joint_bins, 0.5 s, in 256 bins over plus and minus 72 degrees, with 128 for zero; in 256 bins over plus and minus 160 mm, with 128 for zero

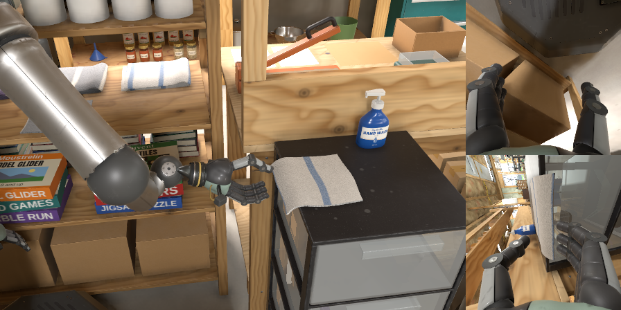R joints 4 54 -64 93 82 -46 -133, 476 -539 895, 70 -68 -22, -17 15 -97, 44, tips 0 -32 145, 23 30 147, 0 30 146, -23 30 147. L joints -20 6 -12 41 0 -15 1, 99 247 436, 9 0 -100, -97 21 -9, 126, tips 0 75 145, 23 -74 147, 0 -74 147, -23 -74 147. Torso joints 836. Camera -237 -1004 1571, 64 50 -58, 61 -79 -1

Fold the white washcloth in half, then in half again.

121 115 145 109 119 146 132 89 128 128 128 128 128 128 128 128 128 128 128 128 128 128 128 128 128 128 128 255 128 128 128 128 128 128 128 128 128 128 128 128 128
